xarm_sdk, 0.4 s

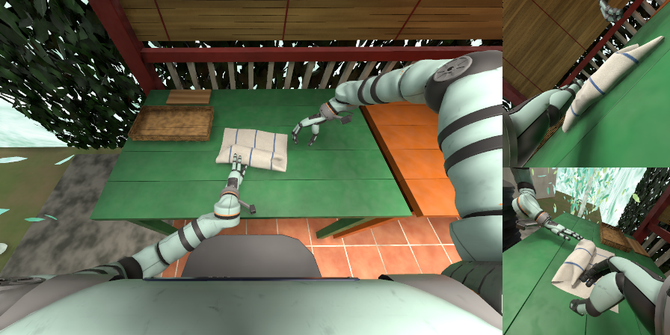R 509 -197 110, -40 8 -91, 27 96 -4, 34, tips 13 16 104, 17 62 105, 4 63 105. L 412 55 5, 50 -1 -86, -86 2 -50, 25, tips 47 -87 62, 23 -121 81, 4 -129 86. Base. Head 0 55. Camera 103 -1 606, 51 0 -86, 0 -100 0
right.set_servo_cartesian([509.3, -197.3, 109.6, -177.5, -24.2, 163.1])
right.set_gripper_position(356)
right.move_thumb(12.7, 16.0, 104.3)
right.move_index(17.4, 62.2, 105.4)
right.move_middle(3.7, 62.5, 104.9)
left.set_servo_cartesian([411.8, 54.7, 5.4, -149.8, -0.1, -91.2])
left.set_gripper_position(261)
left.move_thumb(47.0, -87.4, 62.3)
left.move_index(22.6, -120.5, 80.7)
left.move_middle(3.8, -128.9, 86.0)
base.move(0.0, 0.0, 0.0)
head.move(0.0, 54.9)

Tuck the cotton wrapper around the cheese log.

right.set_servo_cartesian([509.4, -197.4, 109.4, -177.5, -24.2, 163.1])
right.set_gripper_position(360)
right.move_thumb(12.7, 15.4, 104.3)
right.move_index(17.4, 62.5, 105.4)
right.move_middle(3.9, 63.2, 104.8)
left.set_servo_cartesian([435.0, 39.0, 43.3, -158.8, 0.1, -94.1])
left.set_gripper_position(263)
left.move_thumb(46.1, -87.2, 62.7)
left.move_index(22.6, -120.6, 81.6)
left.move_middle(3.8, -129.1, 85.3)
base.move(0.0, -0.2, 0.0)
head.move(-0.1, 54.9)
